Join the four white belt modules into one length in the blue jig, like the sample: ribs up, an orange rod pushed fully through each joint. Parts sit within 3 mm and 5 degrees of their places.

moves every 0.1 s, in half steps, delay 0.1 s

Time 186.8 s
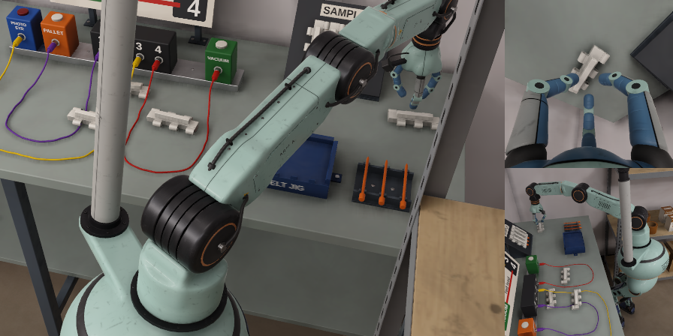C545 R599748559504600502512498599036t500474646i522513646m477513647e540680492

hold
R502516501t500501500m501500500
R502532501t500508497i491495496m511494495
R502542501t500503500i497498500m503498500
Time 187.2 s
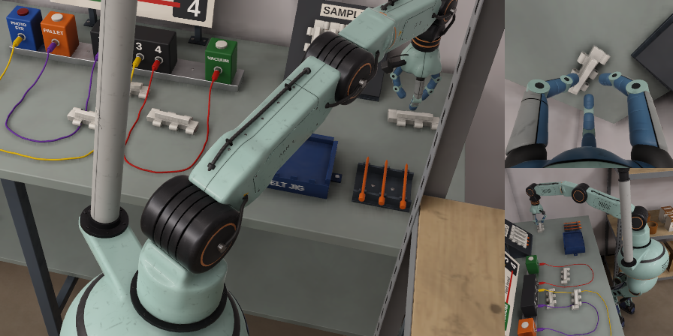C545 R599751559504600502512498599031t500476646i520512646m480512646e541681492

R502542501501500498500t500510496i487493494m513492494
R502536501t500498501i503501501m498501501
R500526500t500497502i504502502m496502502
R500514500
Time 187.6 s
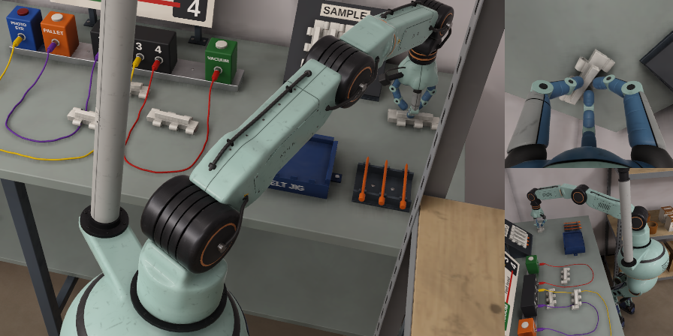C545 R600759559504600502511497599023t500479646i517510645m484509645e541683492

R500504500
Ri501501501
hold
Rt500507500i497498501m505497500
Rt500512500i491495501m510494500
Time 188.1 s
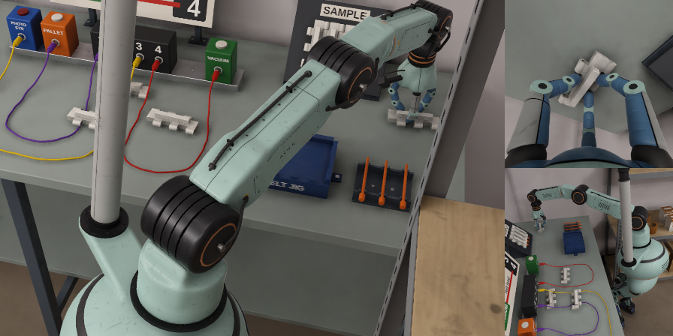C545 R600759559505600502511497599028t500477647i519511646m481511647e541683492

Rt500505499i497498500m504498499
Rt500505497i493496496m507496496
Rt500511493i487492492m513491491
Rt500517491i482489488m519488488
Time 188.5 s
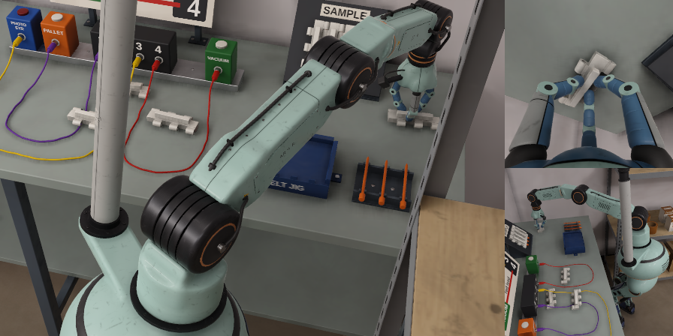C545 R599759559504600502511497599015t500484646i513508645m488508645e541683492

Ri486489491m515489490
Rt500518491i491489493m510488492
R500496500i492489494
R500480500t500517491m508487493
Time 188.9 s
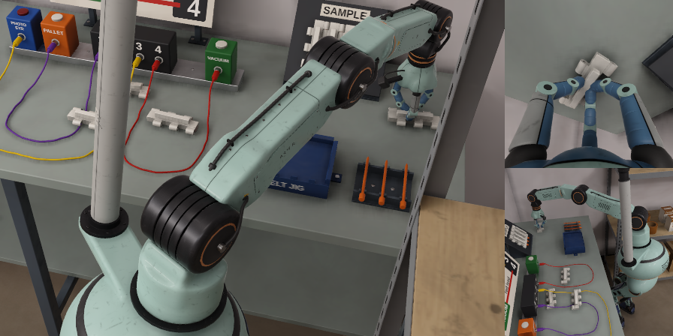C545 R600759559505600502511497599007t500485646i507507643m494507643e541683492

R500458500500496500500i493488494
R498438499500484500500
R494428494498470499500
R479430484498464499500i494487494m507486493
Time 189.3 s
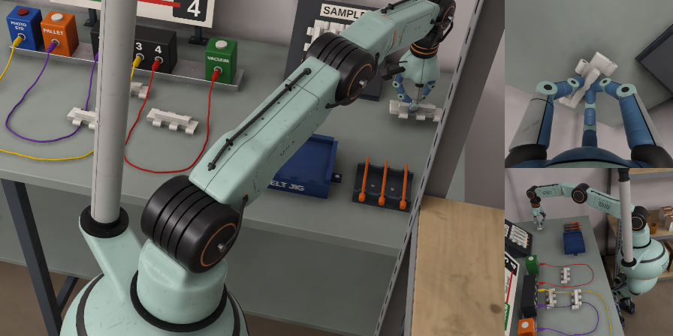C545 R599749559504600503503497600007t500484646i507507643m493507643e540678491

R462446470497464501500
R450462457497464501500
R442476451498462499500i495487494m506486493
R437488448498462499500
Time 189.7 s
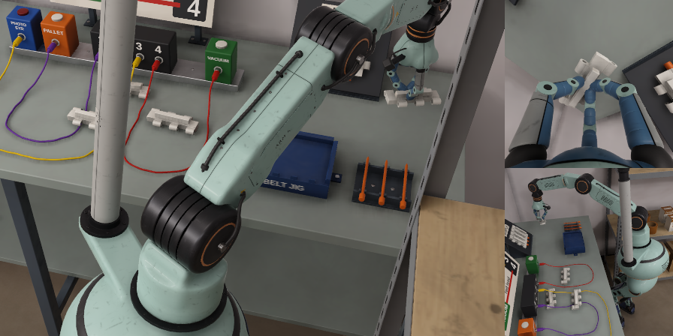C545 R591739552504600502476499597007t500484646i507506643m493506644e533656483

R436496450496464498500
R437498448496464498500t500518490i496487494m505485493
R437498448497462501500
R439500449497462501500
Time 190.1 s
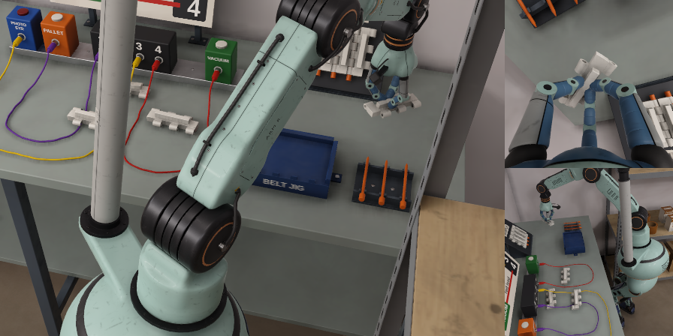C545 R577738540505600503450500586007t500483646i507506643m493506644e525641473

R439500449498464499500t500519490i497487495m504485494
R437498448498464499500
R439498449496464498500
R439500449496464498500i498487495m503485494
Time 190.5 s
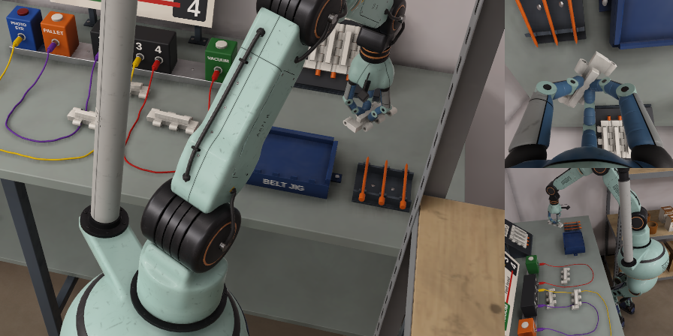C545 R564738529505600503428502569007t500483646i507506643m493505644e517631464

R437500448498464499500
R437500448498464499500
R439504449498464499500
R438510451498462499500
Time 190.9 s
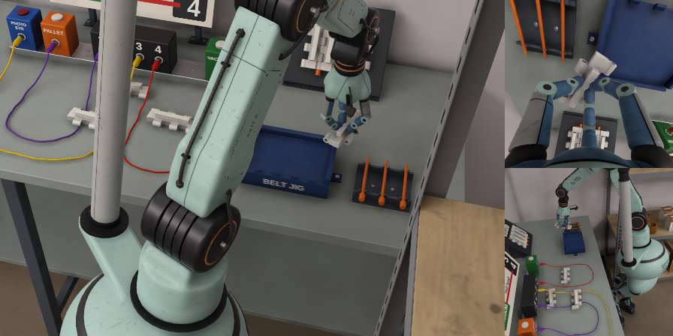C545 R550738518506600504412504547007t500483646i507505643m493505644e509624455

R441514453498464499500
R456516463498472499500t500520489i499487495m503486494
R470518475500480500500
R486512488500488500500
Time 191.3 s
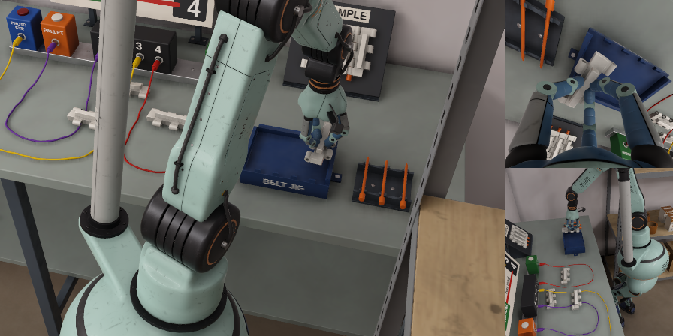C545 R539741509506600505403505524007t500483646i507506643m493505644e504621449

R496504495499496502500
hold
hold
R503512499
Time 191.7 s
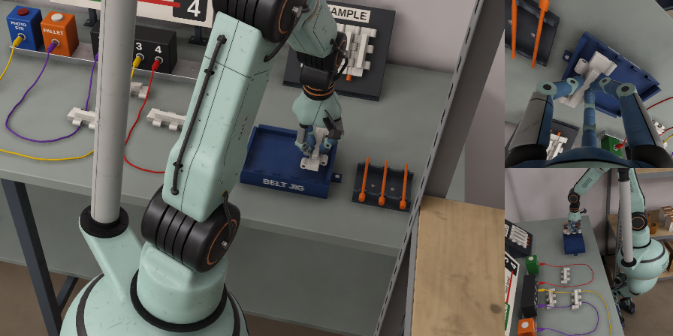C545 R538742508505600505402504521007t500483646i507506643m493505644e504621449

R504522497
R503524499
R500520500503500499500
R500520500
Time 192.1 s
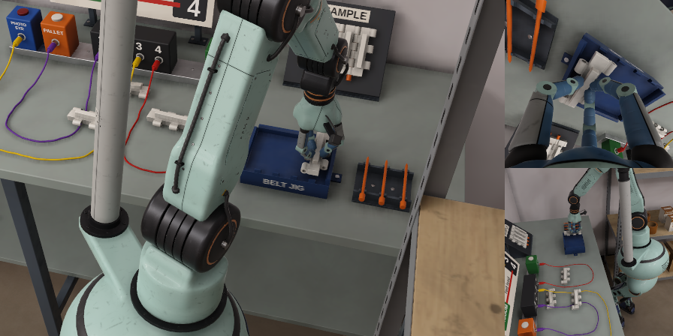C545 R539746508505600505402504521007t500483646i507506643m493505644e506622451

R500518500
R500510500t500521488i499487496
hold
hold
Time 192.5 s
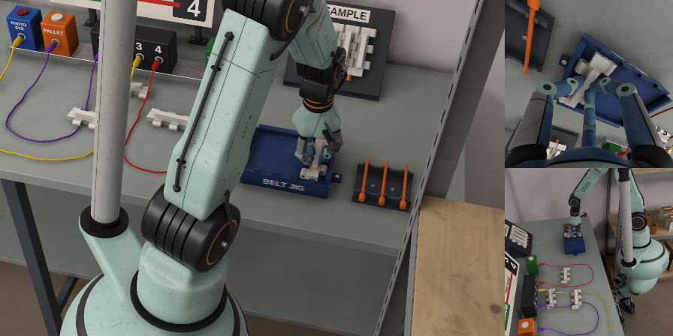C545 R539749508506600506402504521007t500483646i507506643m493505644e507623453

Rt500511495i498495499m503495498
R500496500t500499500i499500500m500499500
R500494500t500498500i502501500m498501500
R500490500t500496500i504501500m496501500
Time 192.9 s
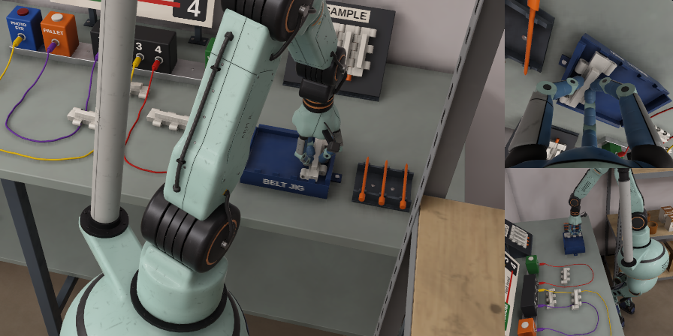C545 R539749508506600506402504521009t500481647i508506644m493506644e507623452

R500474500i504501500m496501500
R496460507500498500500i503501500
R475458534498484499500i504502501m495503501
R454466564497472501500i505502502m494503502
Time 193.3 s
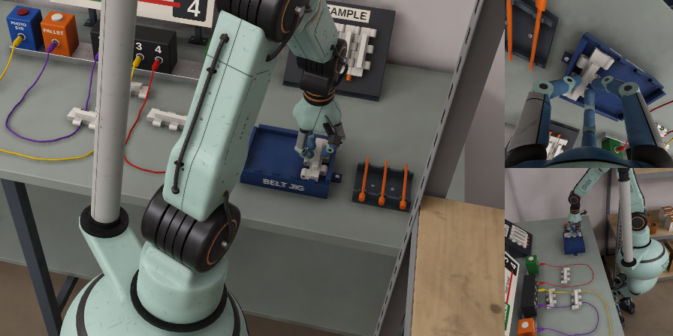C545 R538743509506600506402504519016t500479647i511508644m489507644e504621449

R440480581497466501500i505502502m494503502
R437490588499462502500i504502502
R434494589499462502500i503501501
R434496589499462502500i502501501
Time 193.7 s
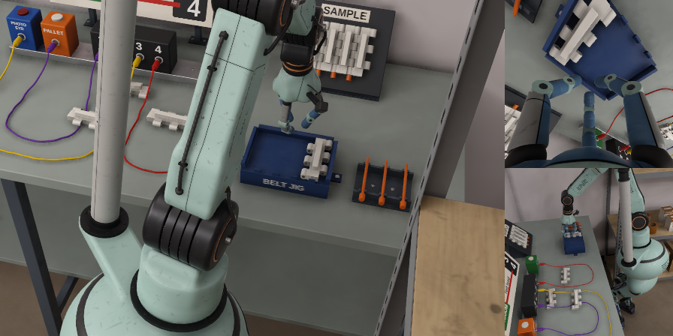C545 R525738526504600505400505493025t500479647i517510646m483511646e503624459

R433498587499462502500m499500500
R429500586499462502500
R424500582500462500500
R418500576502462501500
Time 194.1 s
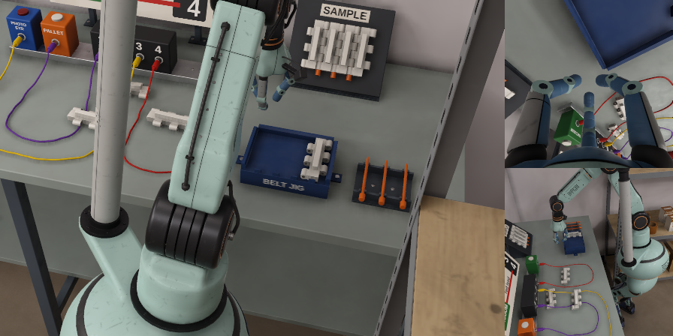C545 R510738545503600504406504465026t500478647i518511647m482511646e499629471

R413500565502464501500
R406500556499464502500
R399500548500462500500
R397500540500462500500
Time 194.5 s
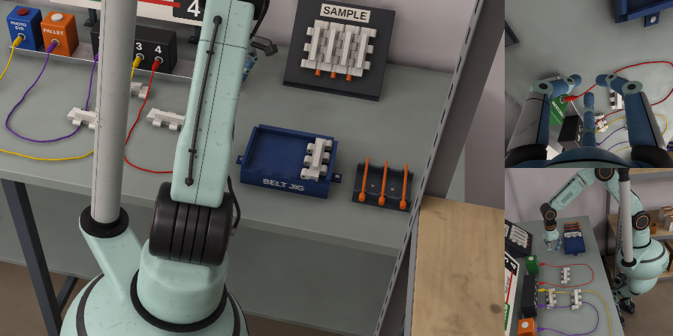C545 R490738559501600504419503441026t500478647i518511647m482511646e492634481

R393500534500462500500
R393500531499464502500
R392500528499464502500
R390500527500462500500
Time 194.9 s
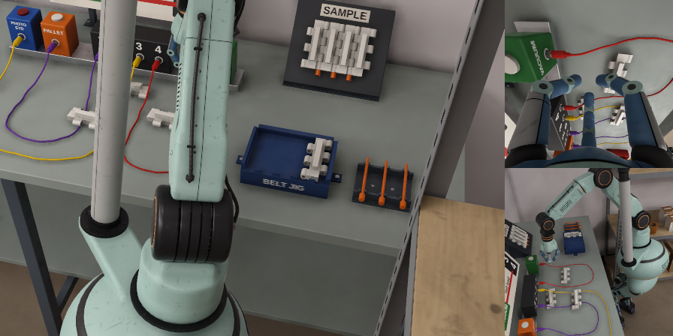C545 R468738566501600503439503421026t500478647i518511647m482511646e482639488

R391502525500462500500
R393502526500462500500
R392506528500462500500
R395512526500464500500
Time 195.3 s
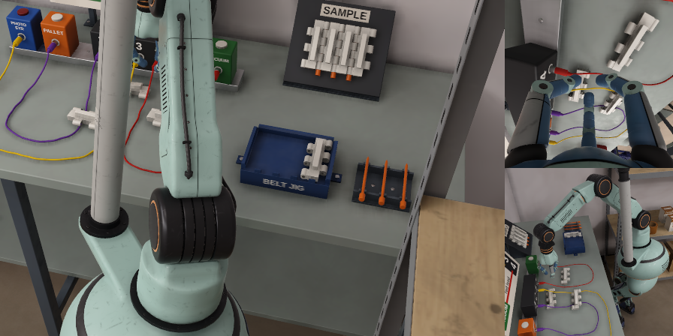C545 R444738572501600503464503407026t500478647i518511647m482511646e470647494

R406524522500470500500
R420536518500476500500
R450542512500486500500
R478538507
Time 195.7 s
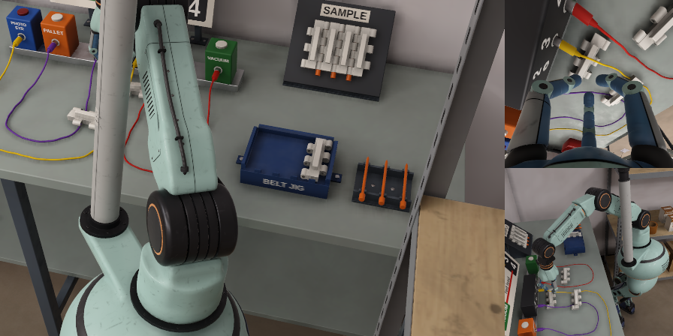C545 R425744576501600502484502401026t500478647i518511647m482511646e459657500

R495522502
hold
R500500500
hold
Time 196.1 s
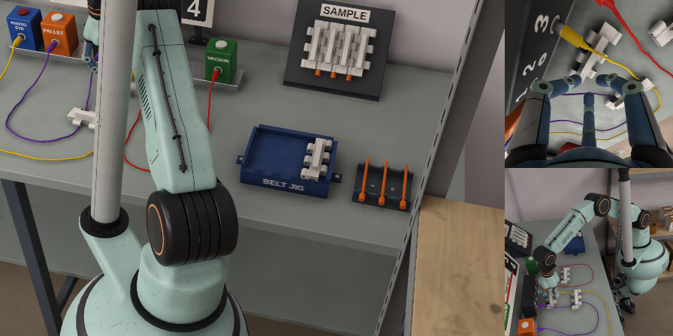C545 R423748576501600502485502401026t500478647i518511647m482511646e458659501

R502504501
R504516505
R505530507
R503538506
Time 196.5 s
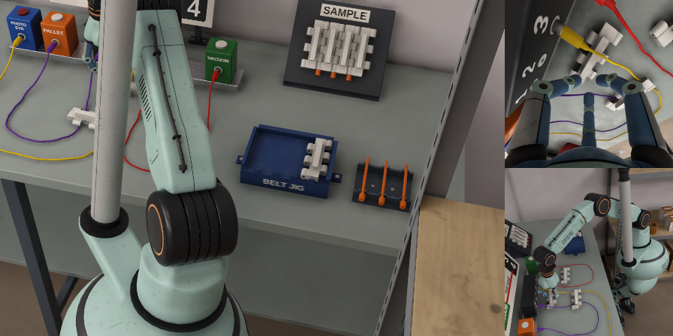C545 R424750577501600502485502401026t500478647i518511647m482511646e458660502

R503540504
R502534501
R502524501
R500514500
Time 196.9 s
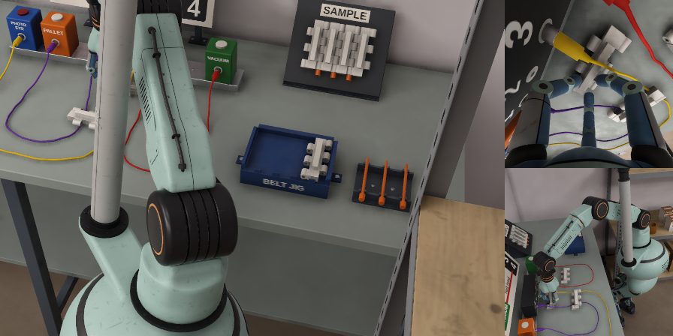C545 R424758578501600502485502401026t500478647i518511647m482511646e458664504

hold
hold
Rt500506500i495497500m504497500
Rt500504499i498499499m502499499
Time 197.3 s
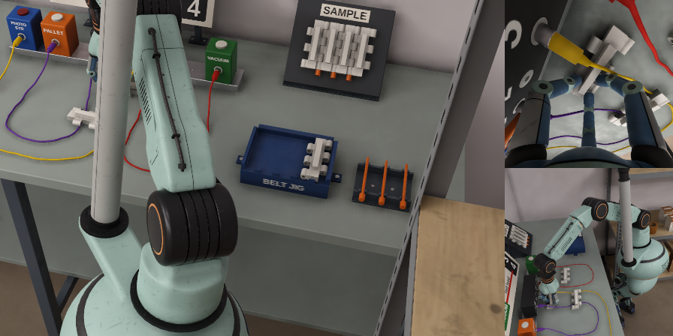C545 R424759578501600502485502401022t500481647i516509647m483510646e458664504

Rt500507497i491495495m508495496
Rt500512494i483490491m516491492
Rt500516492i480488488m520488488
Rt500516492i486490491m515490491
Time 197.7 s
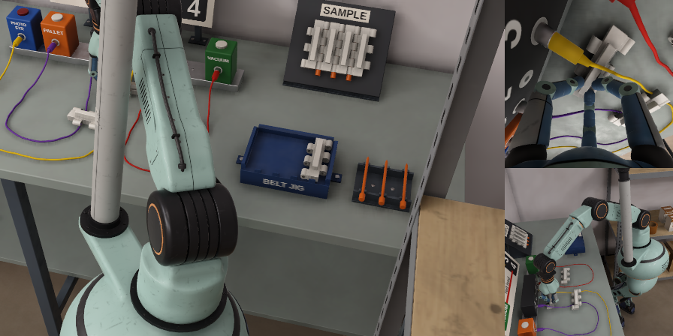C545 R424759578501600502485502401007t500484645i506507642m493507642e458664504

R500498500502500501500t500517492i492490494m508490494
R504490500509496509500t500515493i489490492m511491492
R508482502517492518500
R511478501521492525500
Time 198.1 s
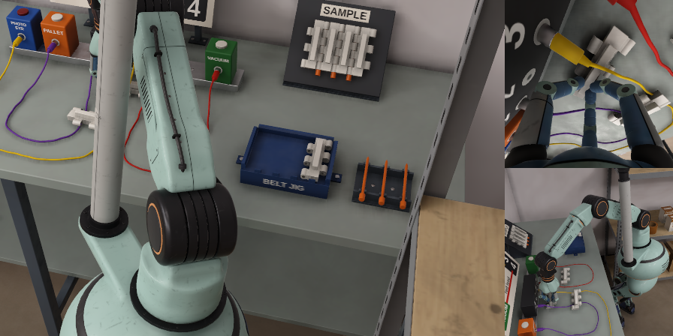C545 R425757578494599509487508401007t500484645i506507643m493507642e462658501

R510478499520492527500
R500478496522496527500
R492480494521500529500
R481482490521506529500
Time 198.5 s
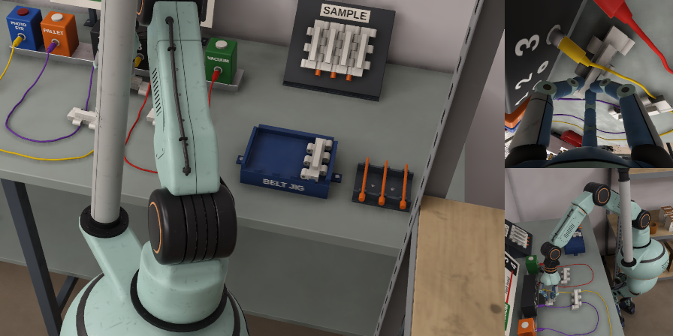C545 R424753578473594523488520403007t500484645i506507643m494507642e470648495

R473482490517512527500
R468480492505514521500
R469478495492510514500
R473474495484504509500
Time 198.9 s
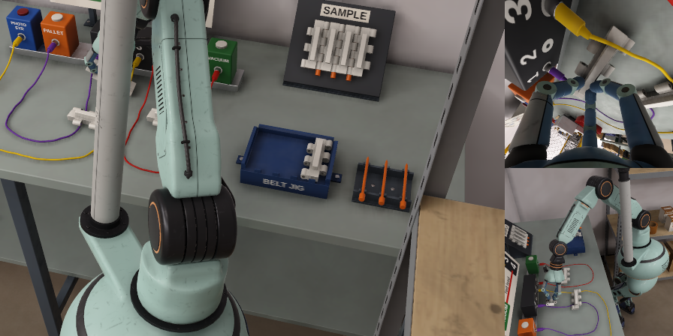C545 R418748576462587530476522406007t500484645i506507643m494507642e471644492

R481468492478500507500
R490462490475498505500
R495458488475498505500
R500454491483500502500
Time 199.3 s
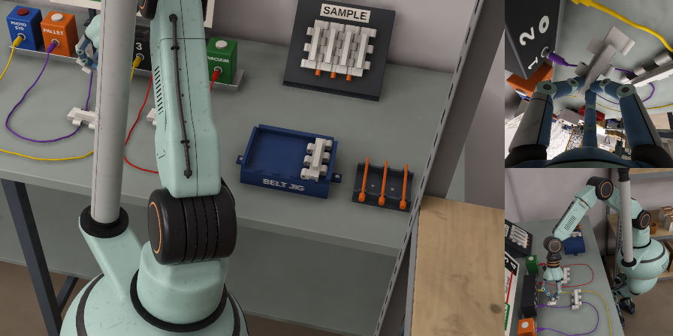C545 R415740573458590515475505403007t500484645i506507643m494507642e470645493

R507452495494504499500
R534452491498516495500
R568458484498528492500
R593472480497534489500
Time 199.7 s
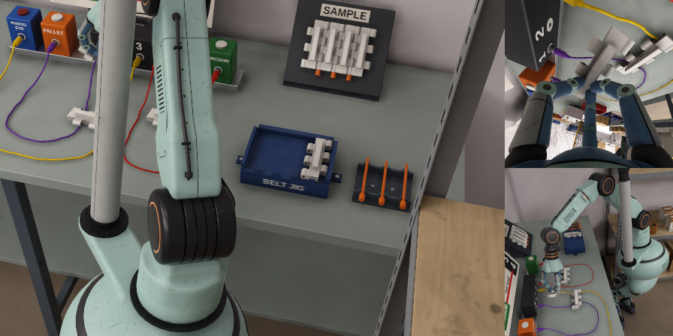C545 R422731571463591517464503407007t500484645i506507643m494507642e474639487

R605492477495536488500
R608504476492536489500
R611508476492538489500
R610510477492538489500
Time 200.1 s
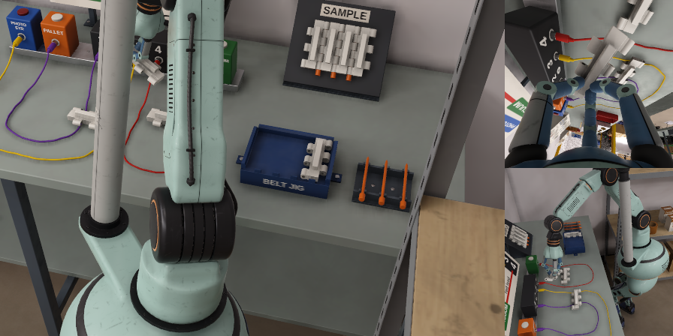C545 R449731566477595522438503422007t500484645i506507643m494507642e483632479

R608510476492536489500
R608510476491536488500
R611510476490538490500
R610510477490536490500
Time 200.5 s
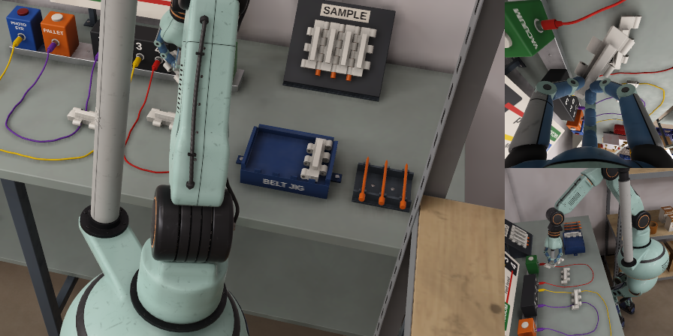C545 R470732561488597521421503439007t500484645i506507643m494507642e489629474

R610508477491536491500
R608510472489536492500
R607510466488536493500
R603510456488538493500
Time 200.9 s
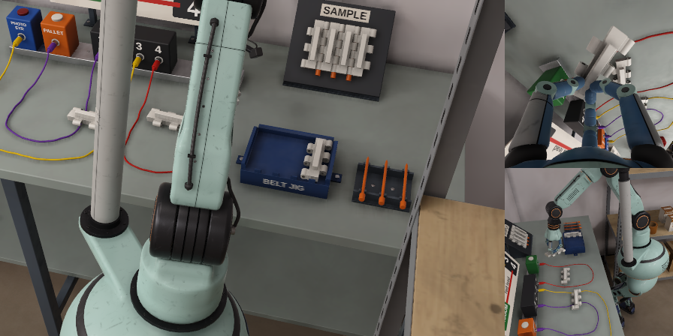C545 R493734555497599515408503461007t500484645i506507643m494507642e495628471

R599510447488538493500
R590510435487536495500
R583508426488536496500
R578510419488538496500
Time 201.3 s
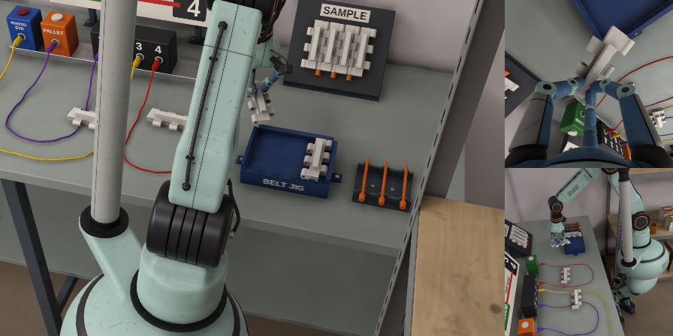C545 R513736541503600507401504488007t500484645i506507643m494507642e501626465

R572510416488536498500
R567514418487534500500
R559518425487532500500
R545518442489526499500
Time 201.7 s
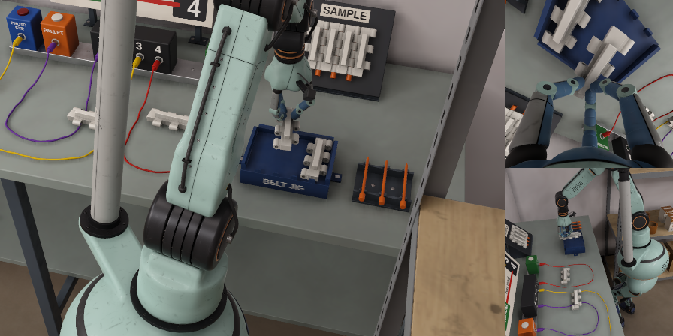C545 R527739524504600497401505514007t500484645i506507643m494507642e504624459

R532514462494516499500
R514508483496508498500
hold
R500500500
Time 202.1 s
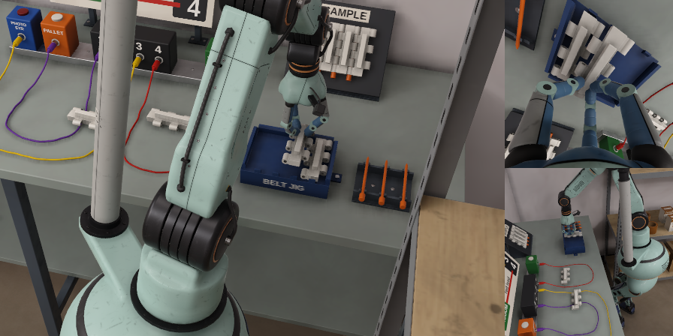C545 R531741519505600494403506522007t500484645i506507643m494507642e505625459

hold
R500502500
R503514499501498498500
R503526499
R501528498503500499500
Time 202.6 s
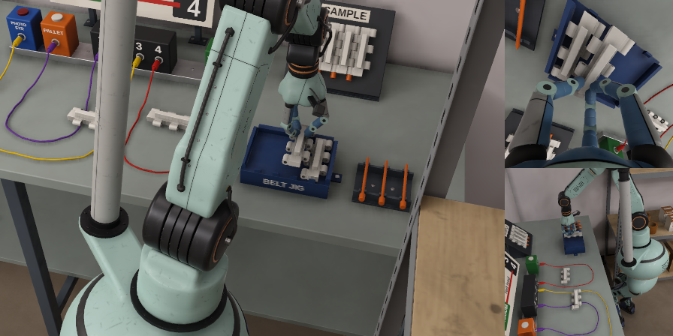C545 R532743519505600494402507521007t500484645i506507643m494507642e506625460

R501524498
R501520498
R500518500
R500512500
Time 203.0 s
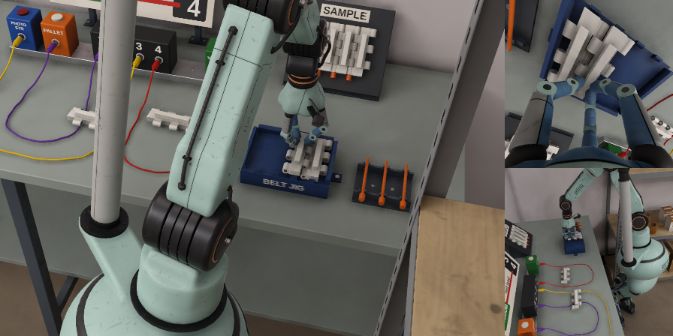C545 R532749518506600496402506521007t500484645i506507643m494507642e507627462

hold
hold
R499502497505500498500
R500502496511500497500
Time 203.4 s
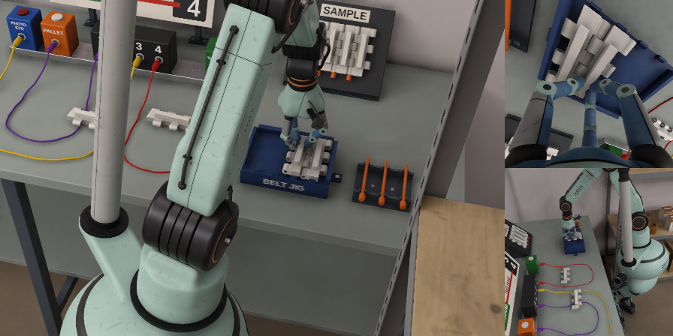C545 R532749519506600496402507521007t500484645i506507642m494507642e507626462

R500502496510500499500
hold
hold
R497504496507498499500
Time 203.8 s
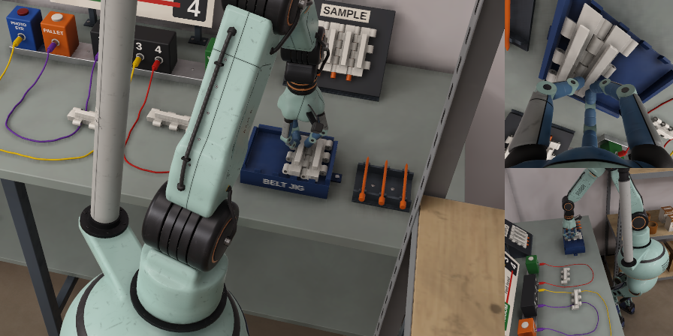C545 R532749518507600502403506521007t500484645i505507642m494507642e506625460

R497504494513498498500
hold
R497504496503500499500
hold
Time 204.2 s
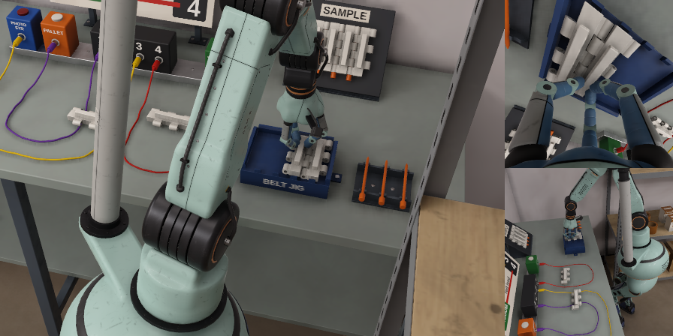C545 R532749518508599508402507521006t500484645i505507642m493507642e506624457

hold
R498506495507500499500
R497506494512498499500
hold
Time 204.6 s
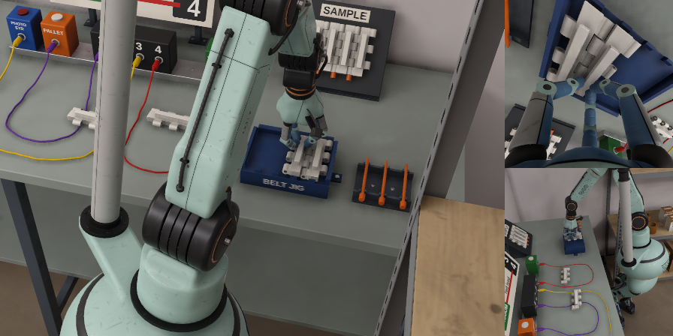C545 R532749518509599511402506521006t500484645i505507642m493507642e505623456

R498504495503500499500
hold
hold
R500502500
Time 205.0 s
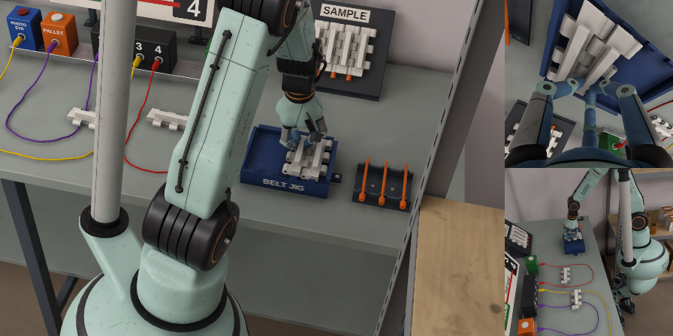C545 R532749518510599514402507520006t500484645i505507642m493507642e505623455

R500500500500500500500
R500502500503500499500
R500502500505500498500
R501500498507500499500
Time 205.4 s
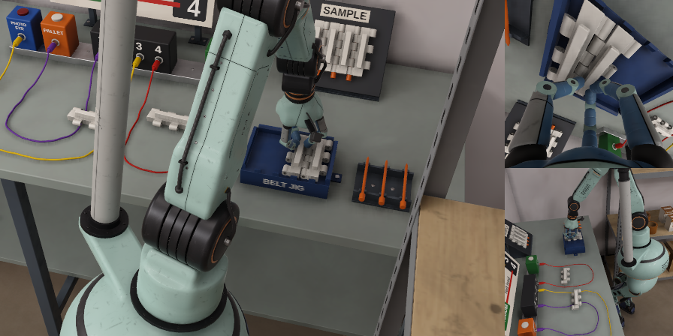C545 R532750518510598515402507520006t500484646i505507642m493507642e505623455

R499500497507500499500
R500502500505500498500
R500502500
R500500500
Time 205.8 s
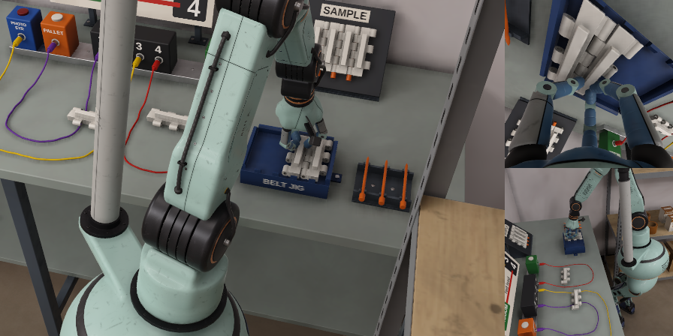C545 R532750518511598519402507521006t500484645i505507642m493507642e505622454

hold
Rt500511494i492492494m508493494
R500498500t500504498i497497498m503497498
R500496500t500499500i501501500m499501500
R500494500t500497500i503502500m497502500
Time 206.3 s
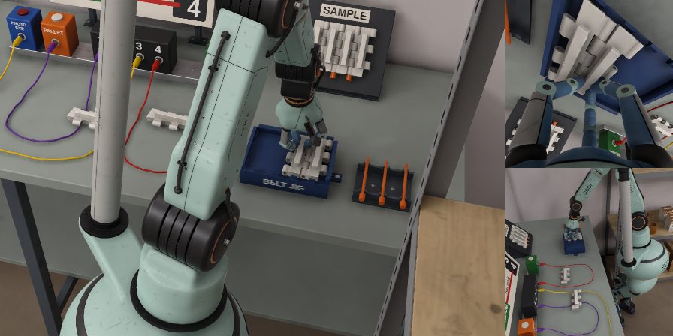C545 R532749518511598519402507521009t500483646i506508643m493507643e505622453

R500490500t500496500i504502500m496502500
R500476500t500491500i511504502m490504502
R500462500500502500500t500494500i513504503m489504503
R497452501499516502500t500496501i511503503m491503503
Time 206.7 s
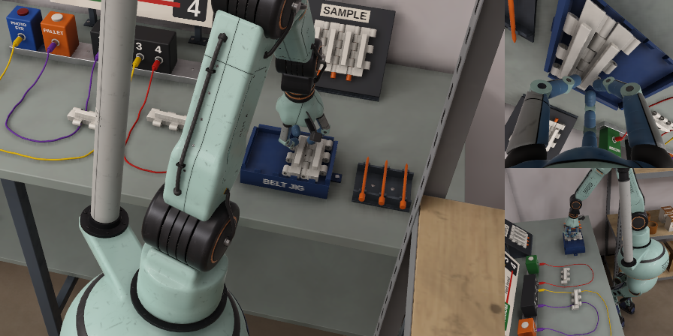C545 R532744518511598519402507521026t500475646i515511644m484511644e503621450

R495450504496530503500i507502502m494502502
R489456517495536504500
R480466528495538504500
R477476535495536504500
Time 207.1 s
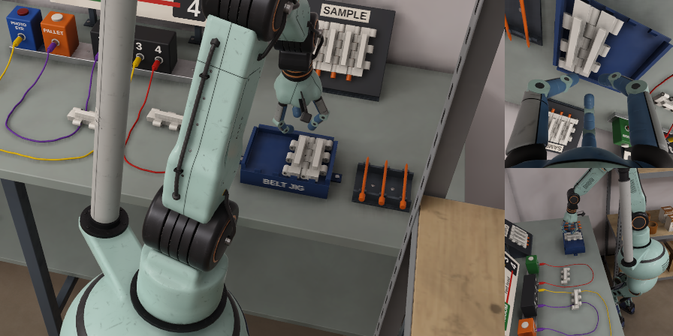C545 R529735521513598514411506545035t500474647i521513646m479513646e500620447

R474484540495536504500
R473490542496536503500
R470492543496538503500
R470496543497538505500
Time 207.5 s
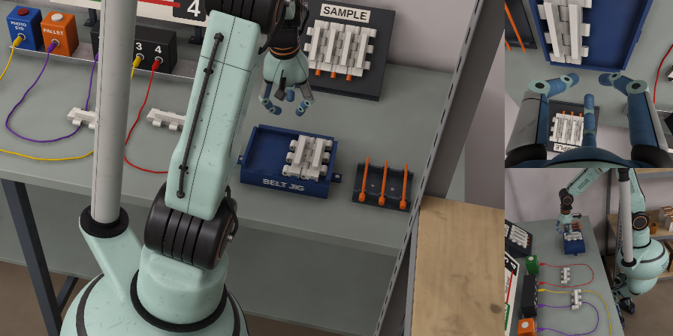C545 R523732530514599507427506568035t500474647i522513646m478513646e500622455

R470500543497536505500
R470500543497536505500
R470500543499538506500
R472500544499538506500
